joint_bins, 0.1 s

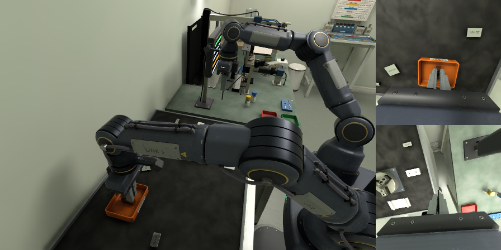R joints 3 42 44 59 -45 99 -157, 551 -132 1126, 0 0 -100, 16 -99 0, 4. L joints 16 41 2 56 -21 79 5, 573 411 1007, 0 0 -100, -29 96 0, 7. Torso joints 522. Base. Camera 260 633 1530, 41 -68 -60, -85 -53 3

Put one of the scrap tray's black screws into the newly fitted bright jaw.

128 128 128 128 128 128 128 0 125 125 128 128 128 132 130 0 128 128 128 128
